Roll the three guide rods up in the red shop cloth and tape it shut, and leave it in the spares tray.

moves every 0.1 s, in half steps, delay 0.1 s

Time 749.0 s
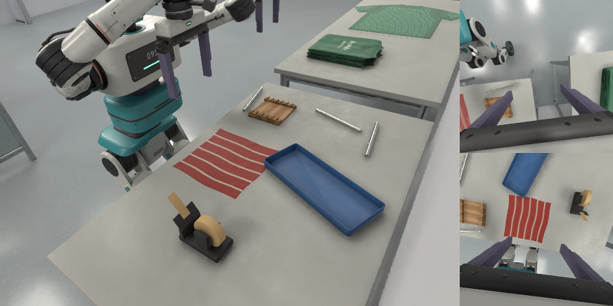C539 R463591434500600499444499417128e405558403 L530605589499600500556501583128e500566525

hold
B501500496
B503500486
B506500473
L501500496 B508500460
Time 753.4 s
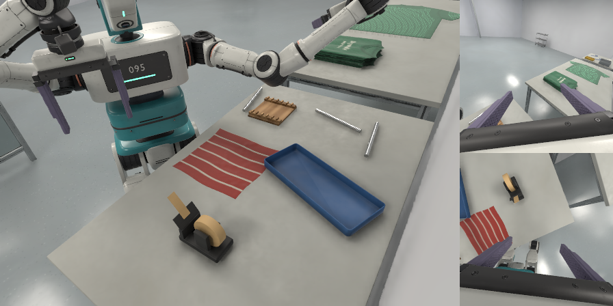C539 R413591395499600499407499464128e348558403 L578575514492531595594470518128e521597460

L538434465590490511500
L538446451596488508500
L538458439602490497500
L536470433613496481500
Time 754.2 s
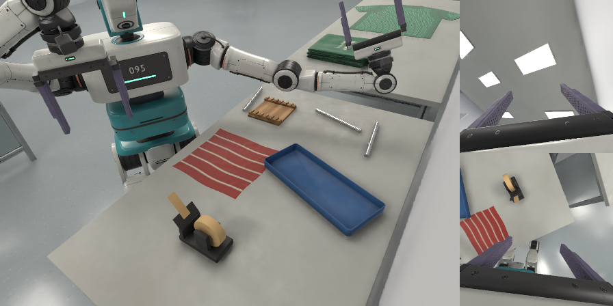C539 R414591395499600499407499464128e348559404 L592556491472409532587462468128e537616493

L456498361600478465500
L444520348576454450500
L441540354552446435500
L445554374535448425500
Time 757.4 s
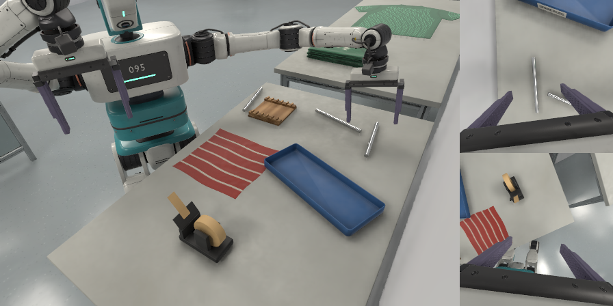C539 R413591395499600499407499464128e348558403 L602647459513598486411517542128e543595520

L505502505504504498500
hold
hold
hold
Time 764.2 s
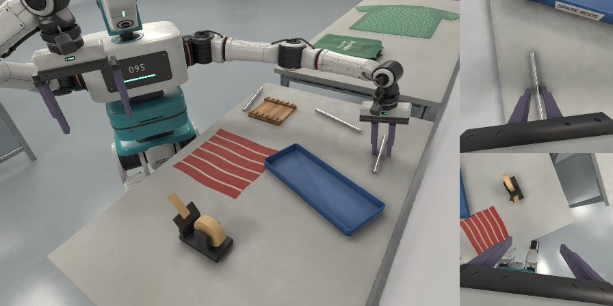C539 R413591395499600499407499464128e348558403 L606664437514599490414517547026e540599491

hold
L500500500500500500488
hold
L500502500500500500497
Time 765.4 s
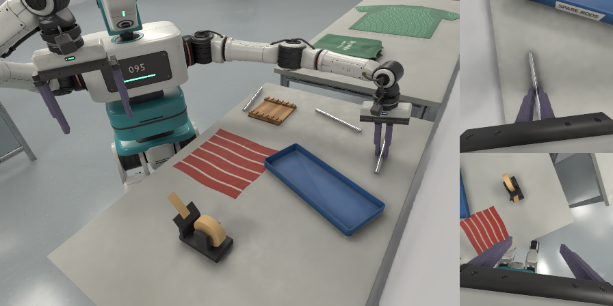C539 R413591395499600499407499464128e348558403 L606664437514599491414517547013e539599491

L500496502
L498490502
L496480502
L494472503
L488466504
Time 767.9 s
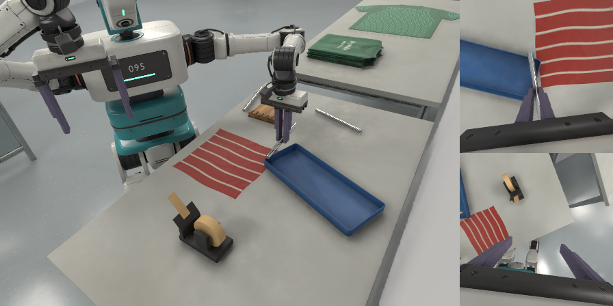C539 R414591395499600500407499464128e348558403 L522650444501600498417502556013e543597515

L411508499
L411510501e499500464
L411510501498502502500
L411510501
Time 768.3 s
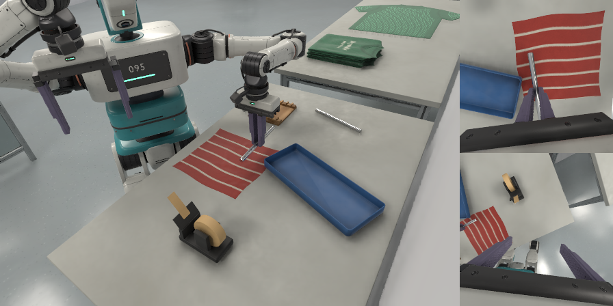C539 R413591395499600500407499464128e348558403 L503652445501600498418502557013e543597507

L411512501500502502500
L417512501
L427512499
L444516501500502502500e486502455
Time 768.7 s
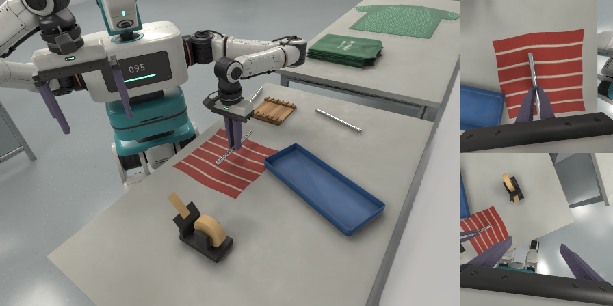C539 R414591395499600499407499464128e348558403 L487655445501600498419501558013e541599497

L456520502
L470518500
L482516500
L490514499
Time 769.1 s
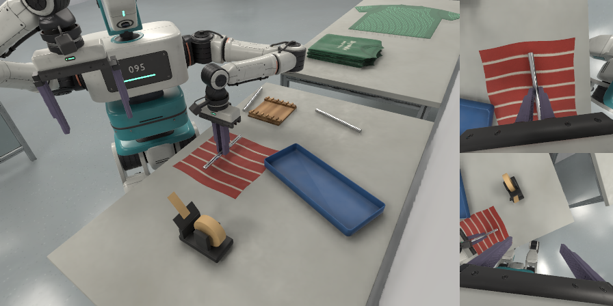C539 R414591395499600499407499464128e348558403 L478659445500600498419501559013e539600489

L494510501
L498504500
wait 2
L500500500
L500502500
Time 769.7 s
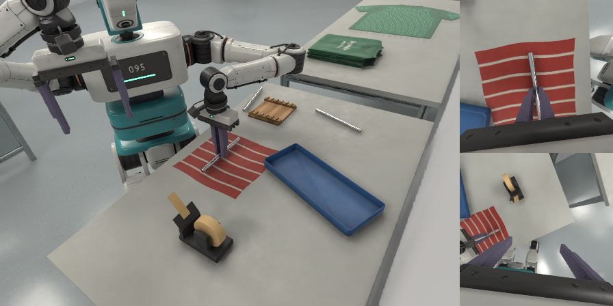C539 R414591395499600499407499464128e348558403 L477661445500600498419501559013e538601488

L500504500
L500504500
L500506500
hold
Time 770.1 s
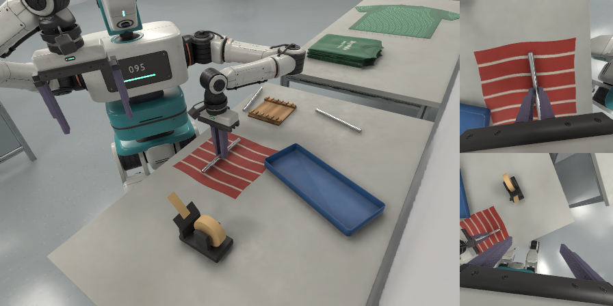C539 R414591395499600499407499464128e348558403 L477662445500600498419501559013e538602488

L500504500
L500504500
L500506500
L500504500
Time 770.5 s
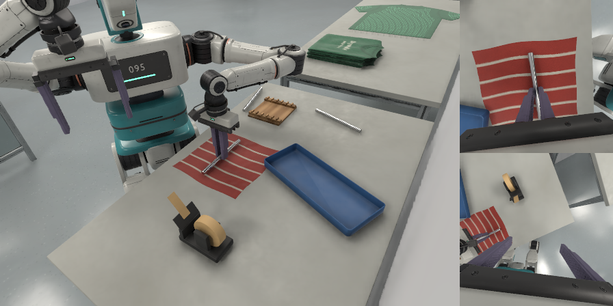C539 R414591395499600499407499464128e348558403 L477663445500600498419501559013e538602488

L500504500
L500504500
L500498500
hold
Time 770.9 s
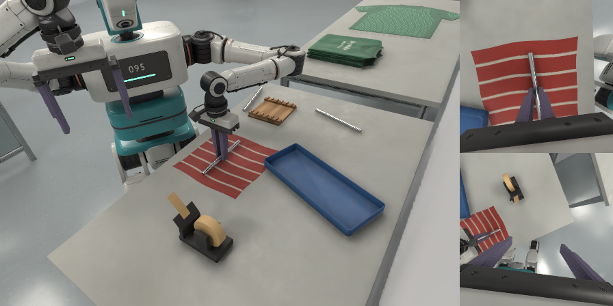C539 R413591395499600499407499464128e348558403 L477664445500600498419501559013e538603488

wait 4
L500500500500500500514
L500500500500500500506
hold
hold
hold
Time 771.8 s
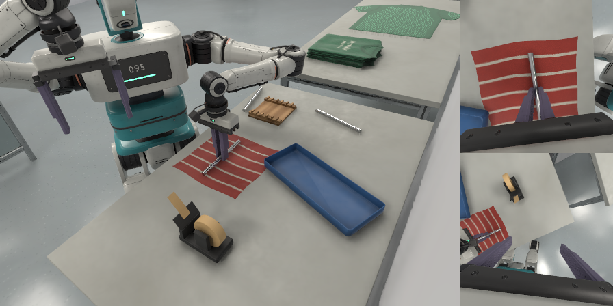C539 R414591395499600499407499464128e348558403 L477664445500600498419501559019e538603488

hold
hold
hold
hold
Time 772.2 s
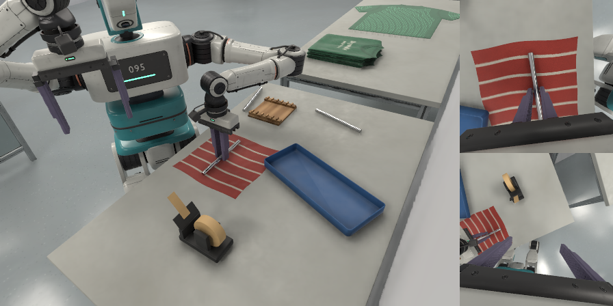C539 R414591395499600499407499464128e348558403 L477664445500600498419501559019e538603488

hold
L500494500
L500488500
L500482500
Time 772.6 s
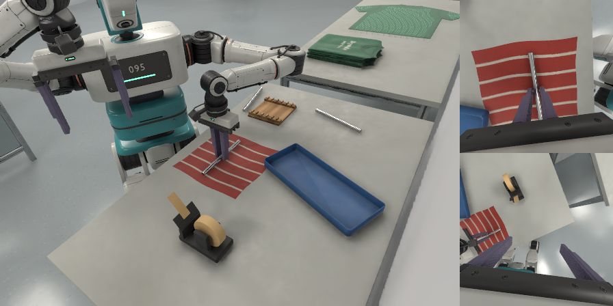C539 R414591395499600499407499464128e348558403 L477663445500600498419501559019e538603488

L500478500
L504472503500498500500
L513468506500496500504
L526470513500492500500
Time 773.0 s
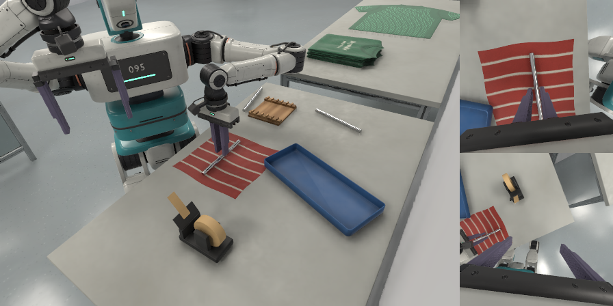C539 R413591395499600500407499464128e348558403 L478658445500600498418501558019e539601488

L537474517502486500500
L551478524500480498500
L564482528500476498500
L573482533502474500500
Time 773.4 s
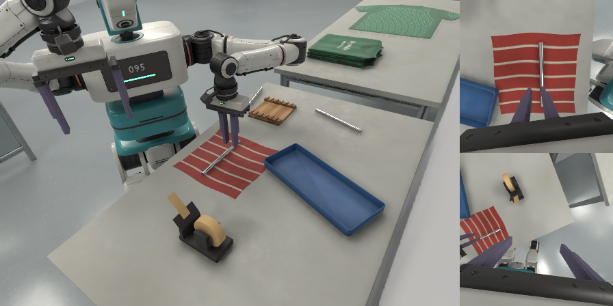C539 R413591395499600500407499464128e348558403 L487652449501600498412502548023e541598498

L579482536502472500504
L579484536500470500500
L580484538500470500503
L582486538502470498500
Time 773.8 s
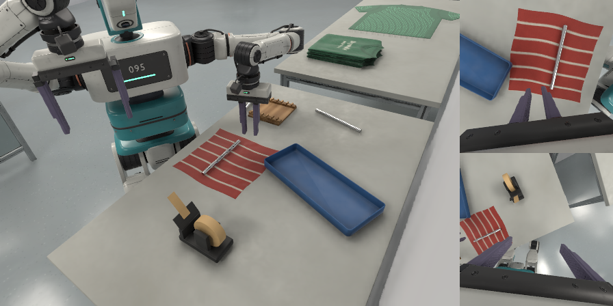C539 R414591395499600500407499464128e348558403 L504648457500600498404501528030e543596518

L582486538502470498500
L583488536500470498500
L585492535500472498500
L585498535500472498500
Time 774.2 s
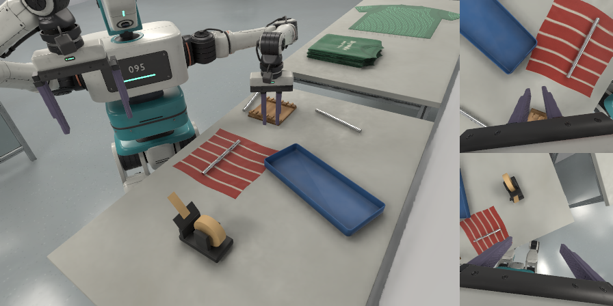C539 R413591395499600500407499464128e348558403 L522646465501600498400501505030e540594535

L583502534502472500504
L583506532502472500500
L585510531500472498500
L585512531500472498500e491504523
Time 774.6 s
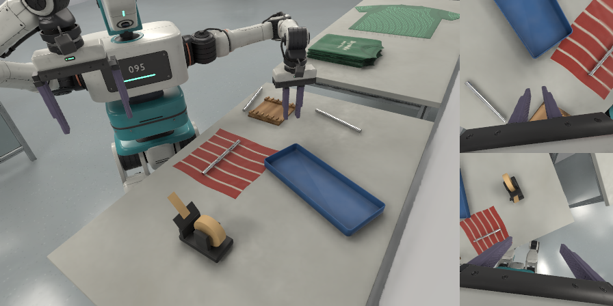C539 R414591395499600500407499464128e348558403 L541646473501600499401501484030e537593545

L585510531500472498500
L585508531500472498497
L587508533500472498500
L587510531500472498500
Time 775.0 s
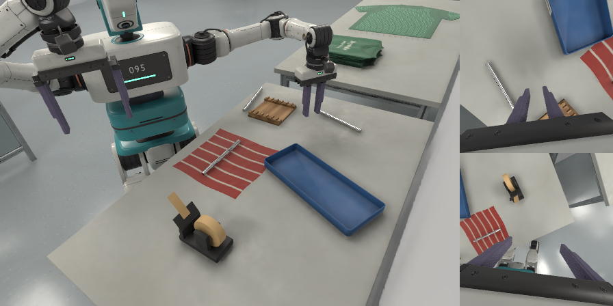C539 R413591395499600499407499464128e348558404 L559648480501600499407501463034e535593549

L582510530502472498500
L574514527502476498507
L565516522500478498500
L553520517500482498500
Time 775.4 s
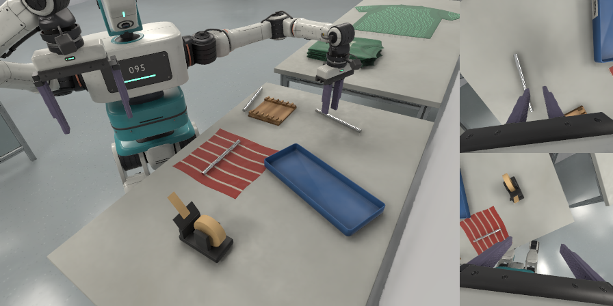C539 R414591395499600499407499464128e348558404 L576651486501600500416501446034e535593548

L540522513500488498500
L525522509500494498500
L513520504500496498500
L504516501
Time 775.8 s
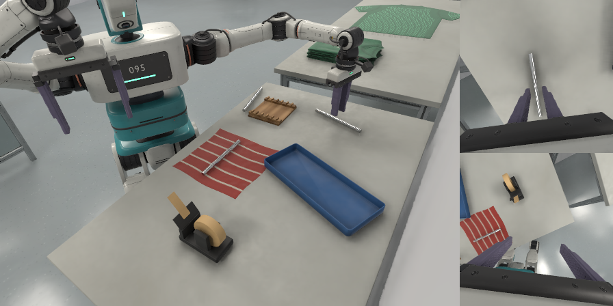C539 R414591395499600499407499464128e348558404 L584656489502600500421501439031e536593546

L502512500
L502508498500500500500
hold
hold
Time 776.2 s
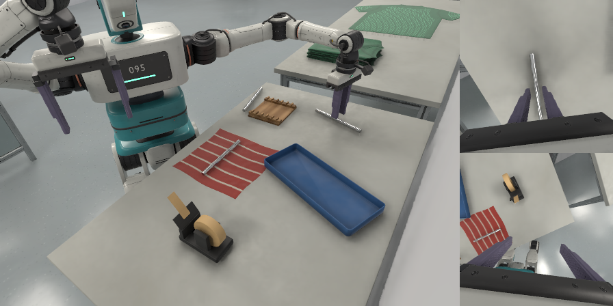C539 R413591395499600499407499464128e348558404 L584658488502600500421501438031e536593546

hold
L500504502
L500508502500500500503
L498514502
L498518502500500500496
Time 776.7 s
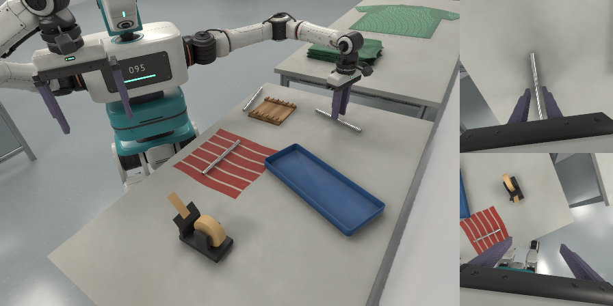C539 R414591395499600499407499464128e348558404 L584659489502600500421501439031e536593546

L500520502
L500518500500500500495
L500514500
L500510500
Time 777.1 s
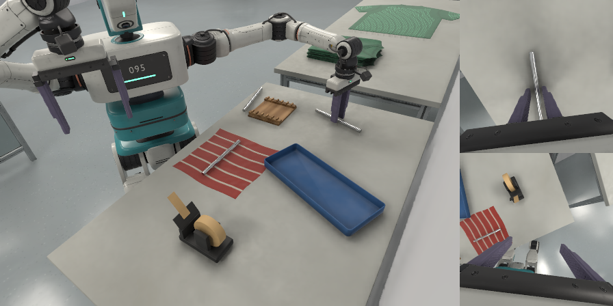C539 R414591395499600499407499464128e348558404 L584663489502600500421502439026e536593546

L500506500
hold
hold
L500500500500500500488
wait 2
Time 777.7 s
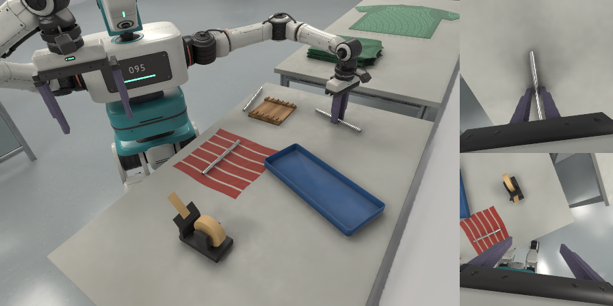C539 R413591395499600499407499464128e348558404 L584665489502600500421502439026e536593546

hold
hold
hold
L500500500500500500486
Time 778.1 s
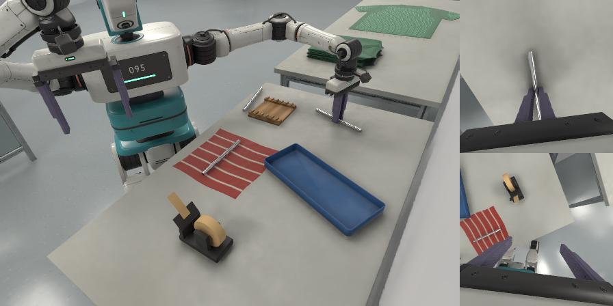C539 R414591395499600499407499464128e348558404 L584665489502600500421502439014e536593546

hold
hold
hold
L500494500
L500488500
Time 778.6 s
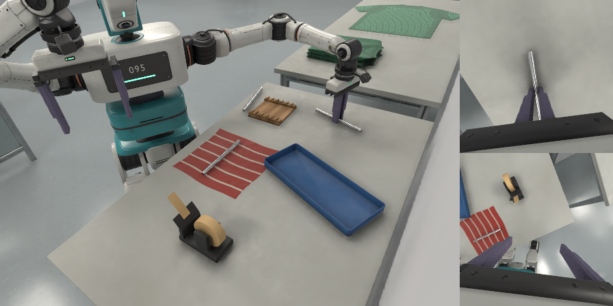C539 R414591395499600499407499464128e348558404 L584665489502600500421502439013e536593546

L500480498
L498472498
L496466497
L493462495500502500500
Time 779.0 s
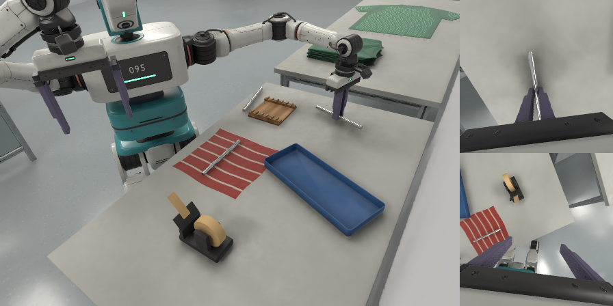C539 R414591395499600499407499464128e348558404 L584660489502600500421502439013e536593546

L483464490500506500500
L472470487500510500500
L458474483500514500500
L445476479500518502500
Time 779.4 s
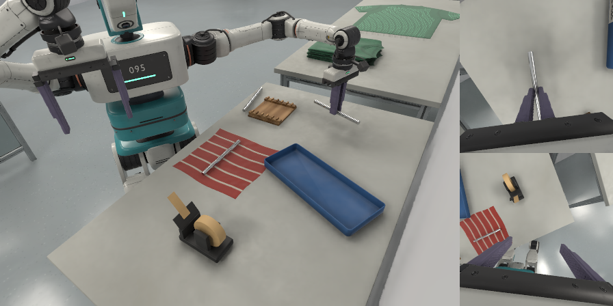C539 R414591395499600499407499464128e348558404 L579653486502600500418502443013e536593547

L430480477500522502500e497504510
L420484472500526502500
L418486470500528502500
L419490468500526502500
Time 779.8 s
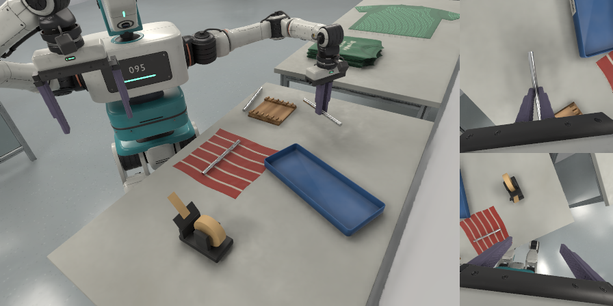C539 R414591395499600499407499464128e348558404 L564649481502600500409502459013e535593549

L419492470500526502500
L418490470500528502500
L418488470498528502500
L418488470498528502500
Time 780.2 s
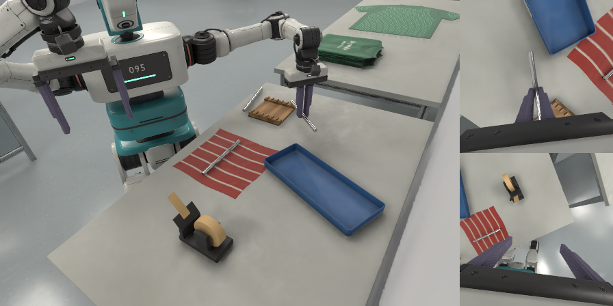C539 R414591395499600499407499464128e348558404 L546647474502600500402502478013e536593548

L416492471500528502500
L414496471500528500500
L416498473500528502500
L418500474500528502500
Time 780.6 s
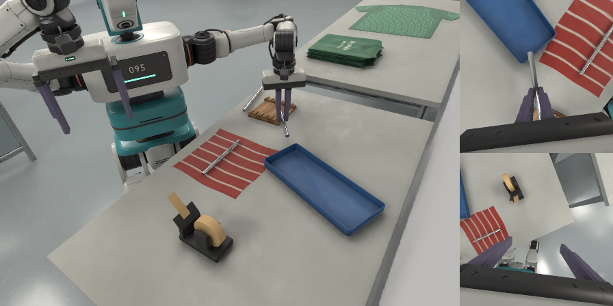C539 R414591395499600499407499464128e348558404 L528646468502600499400502499013e538594542

L420504472500526502500
Re500500498 L419508470500526502500e515500442
L418510470498528502500
L417512468498528500500
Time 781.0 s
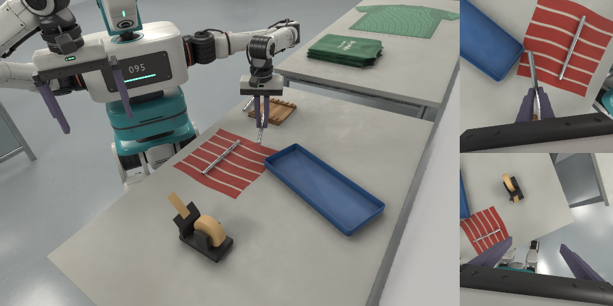C539 R414591395499600499407499464128e348558403 L510647462501600499402501520013e542595530

L417516468500526500500
L419514466500526502500
L419512468500528502500
L421512470498528500500
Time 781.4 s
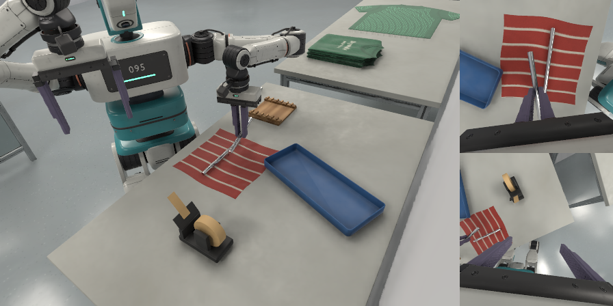C539 R414591395499600499407499464128e348558403 L492651455501600499408501539013e543596511

L426514475498524500500
L435516480500520502500e483504428
L448516485500516502500
L462518487500512500500
